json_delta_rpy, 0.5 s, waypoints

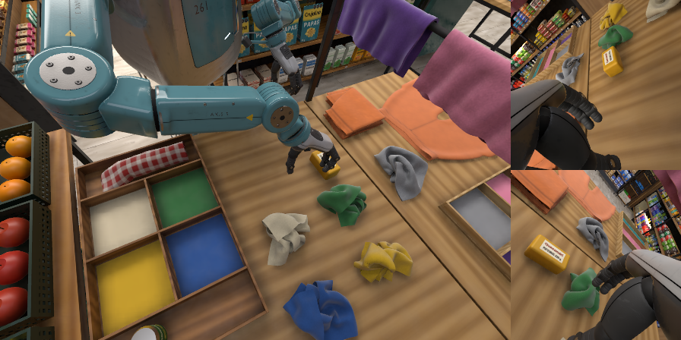R 562 -193 909, 10 -11 -99, 72 70 0, 72, tips 15 3 124, 21 90 125, 4 90 125. L 349 74 873, 0 0 -100, -99 13 0, 49, tips 15 -15 124, 21 -79 125, 4 -79 125. Base. Camera 605 -533 1379, -26 47 -85, 84 54 4

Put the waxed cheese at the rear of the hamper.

{"right": {"position": {"x": 29.1, "y": 126.8, "z": -50.3}, "rotation": {"roll": 3.1, "pitch": 2.5, "yaw": 15.7}, "thumb": {"thumb_x": 0.0, "thumb_y": 0.2, "thumb_z": 0.0}, "index": {"index_x": 0.0, "index_y": 0.2, "index_z": 0.0}, "middle": {"middle_x": 0.0, "middle_y": 0.2, "middle_z": 0.0}}, "left": {"position": {"x": -0.1, "y": -0.3, "z": 0.2}, "thumb": {"thumb_x": 0.0, "thumb_y": 0.8, "thumb_z": 0.1}, "index": {"index_x": 0.5, "index_y": -0.2, "index_z": 0.1}, "middle": {"middle_x": 0.0, "middle_y": 0.1, "middle_z": 0.1}}, "base": {"forward": -0.1, "left": -0.1, "turn_left": 0.0}}
